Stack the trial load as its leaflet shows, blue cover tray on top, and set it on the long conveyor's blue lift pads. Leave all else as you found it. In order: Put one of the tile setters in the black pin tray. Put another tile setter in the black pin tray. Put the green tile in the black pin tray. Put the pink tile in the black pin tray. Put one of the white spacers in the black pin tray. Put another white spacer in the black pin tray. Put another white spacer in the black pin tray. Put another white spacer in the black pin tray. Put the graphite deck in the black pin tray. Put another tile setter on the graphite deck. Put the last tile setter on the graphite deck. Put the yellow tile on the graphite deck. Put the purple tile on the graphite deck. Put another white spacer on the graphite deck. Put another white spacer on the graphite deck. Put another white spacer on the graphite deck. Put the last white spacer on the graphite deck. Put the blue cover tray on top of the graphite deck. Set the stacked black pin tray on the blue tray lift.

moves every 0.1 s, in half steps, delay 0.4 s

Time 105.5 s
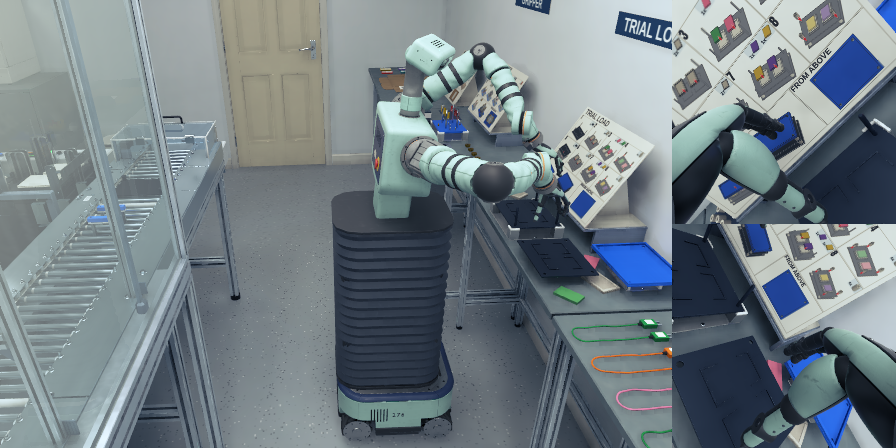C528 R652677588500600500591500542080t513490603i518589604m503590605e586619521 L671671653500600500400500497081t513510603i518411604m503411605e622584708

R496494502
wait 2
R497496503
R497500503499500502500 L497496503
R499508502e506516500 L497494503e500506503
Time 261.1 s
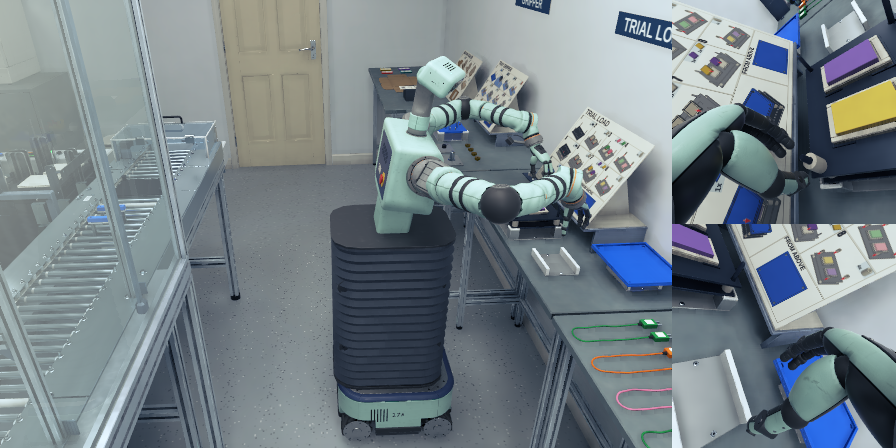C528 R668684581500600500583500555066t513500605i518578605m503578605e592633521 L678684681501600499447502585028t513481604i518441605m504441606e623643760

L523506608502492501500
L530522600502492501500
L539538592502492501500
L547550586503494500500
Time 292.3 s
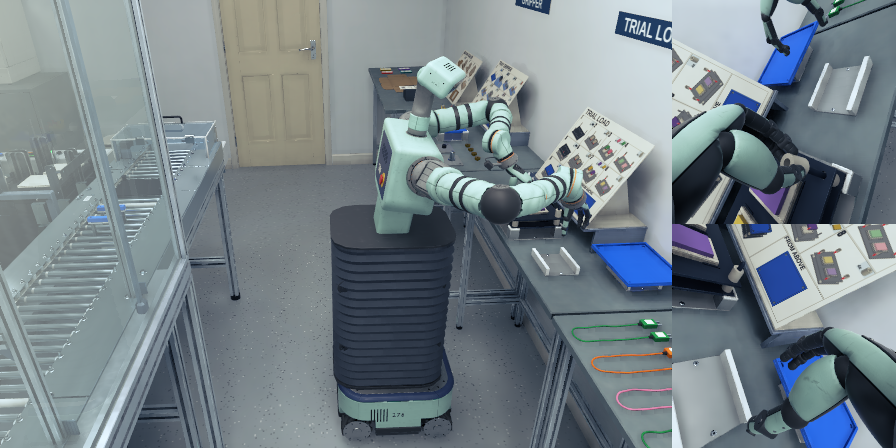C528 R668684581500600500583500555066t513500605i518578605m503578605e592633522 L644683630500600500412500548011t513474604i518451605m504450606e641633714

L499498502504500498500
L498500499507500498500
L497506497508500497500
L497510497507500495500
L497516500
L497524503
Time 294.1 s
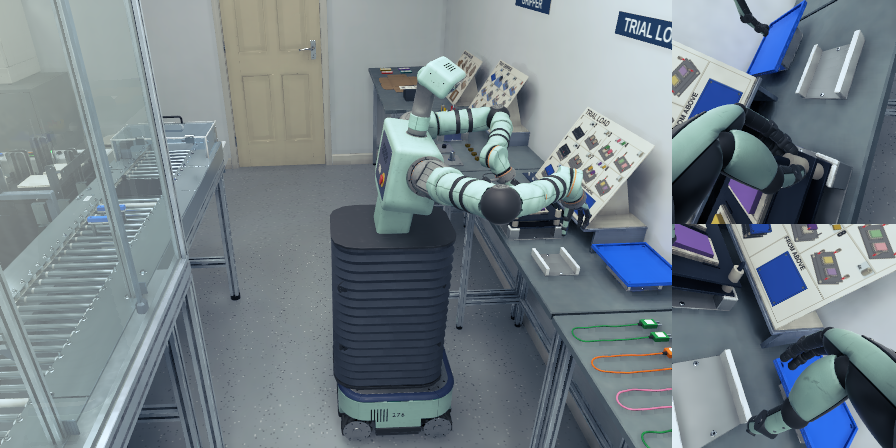C528 R668684581500600500584500554066t513500605i518578605m503578605e592633522 L644695630502600506412499548011t513474604i518451605m504449606e642638710

R463502491518546507500 L500474503501494498500t500503500i500497500m500497500
R464502493519544506500 L506454508503484500500t500508500i500491500m500490499
R468502494516540506500 L512436513504472498500t500513500i500485500m500486499e489440491
R477500496512530505500 L518434519505460497500t500517500i500481500m500483499e483428483
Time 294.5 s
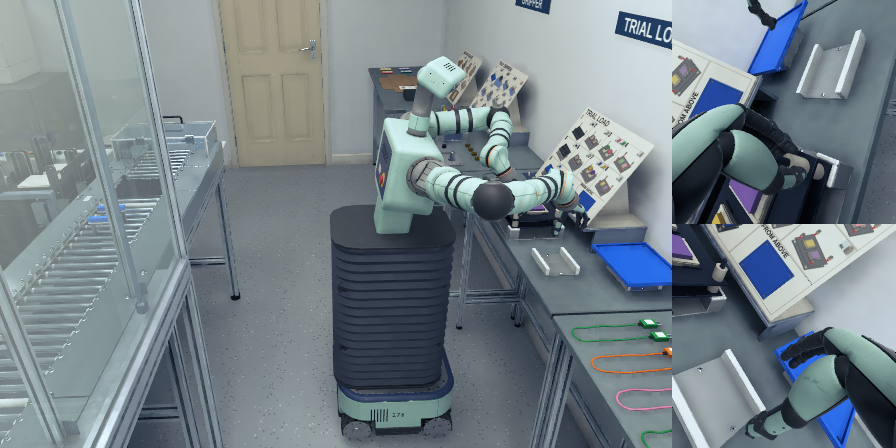C528 R663685580498600510594499534070t513498605i518580606m503581605e587631521 L644694630502600506412499547014t513476604i518450605m503448606e642638710

R486498498507518504500 L523446522508452497500t500519500i499480500m500482500e480428472
R493498499503508503500 L524478524510450498500t500515500i499484500m500485500
R497498500500502500500 L524510524508454497500
L520522520505468497500
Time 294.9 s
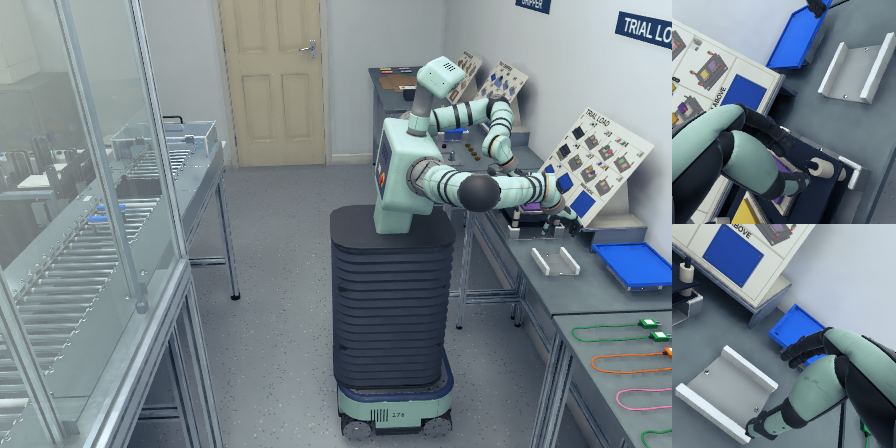C528 R656686578499597523600501503070t513498605i518580606m503581605e579625521 L647684632502600508405499532034t513485604i518439605m503437605e640629709

L512522516504480498500
L505512510
L499500504501498498500
hold
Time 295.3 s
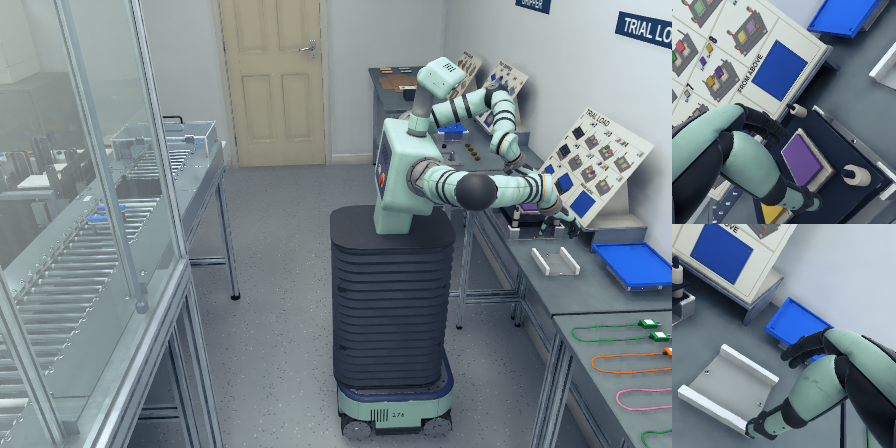C528 R655686577499597525600502497070t513498605i518580606m503581605e577624521 L652682637500599514400500498069t513502605i517420605m503420605e636617702

hold
hold
hold
R498496506
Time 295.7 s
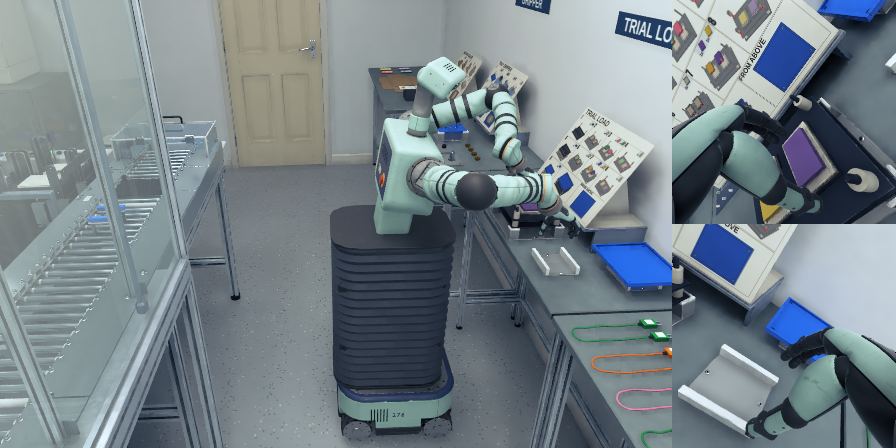C528 R655686578499597525600502497070t513498605i518580606m503581605e577624521 L654684638499599516400501491070t513502604i517420605m503419605e636617700

hold
hold
hold
B500496500
B501486500
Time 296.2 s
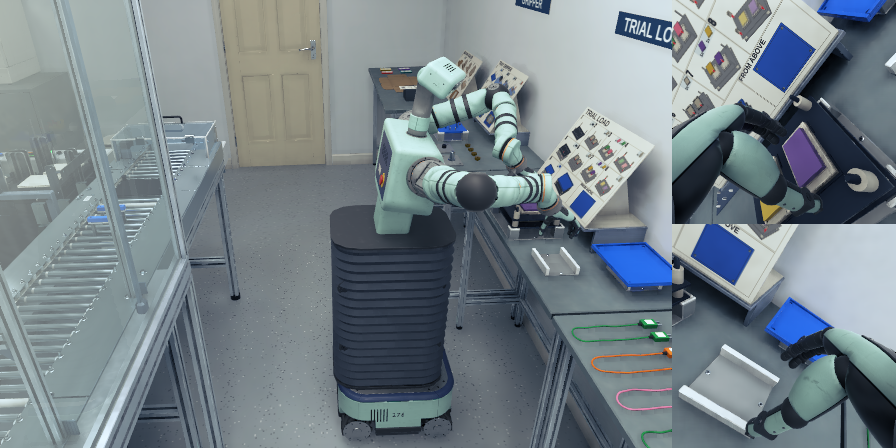C528 R655686578499597525600502497070t513498605i518580606m503581605e577624521 L654684638499599516400501491070t513502604i517420605m503419605e636617700

B502472500
B503458501
B504449501
B504444500
L498498499 B504444500
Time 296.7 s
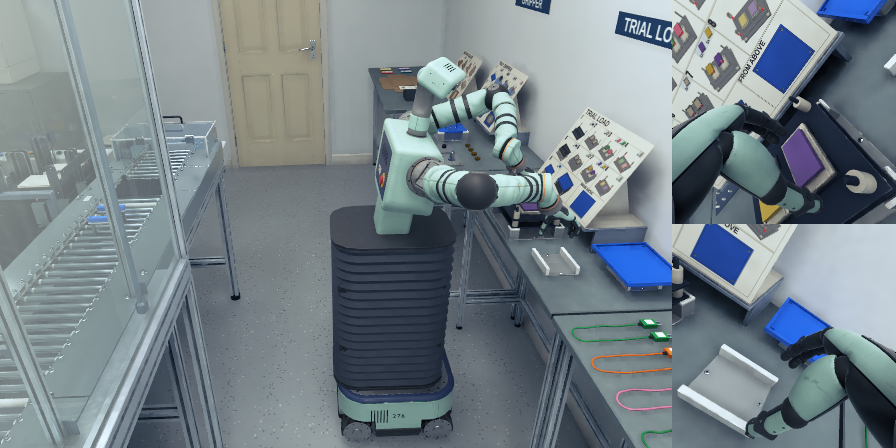C528 R655685577499597524600502497070t513498605i518580606m503581605e577624518 L654684637500599516400501491070t513502604i517420605m503419605e636617697

B504448501
B503457501
B502469500
L496496510 B501484500
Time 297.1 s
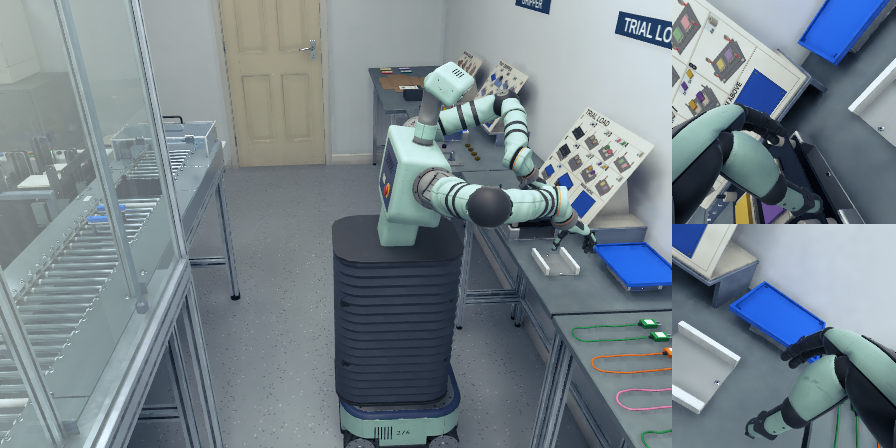C528 R658686554499597525600502497070t513498605i518580606m503581605e579624497 L656684614499599516400501491070t513502604i517420605m503419605e638617676

hold
hold
hold
hold
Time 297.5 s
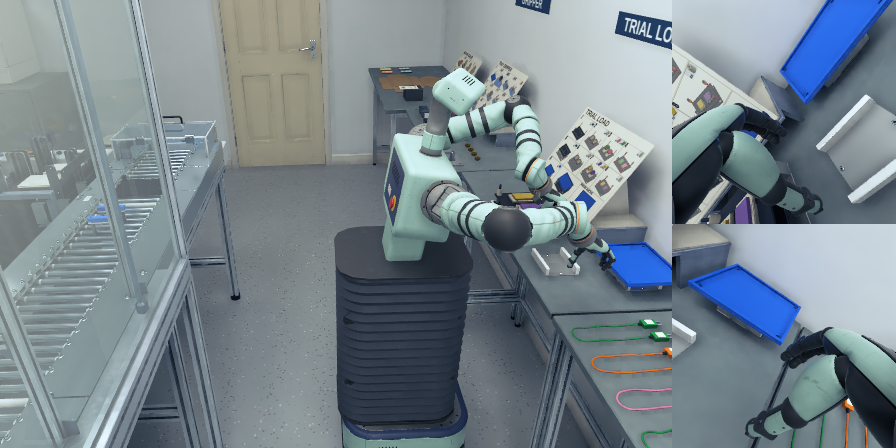C528 R660686534499597525600502497070t513498605i518580606m503581605e582625478 L658684595499599517400501491070t513502604i517420605m503419605e640617658

hold
hold
hold
hold
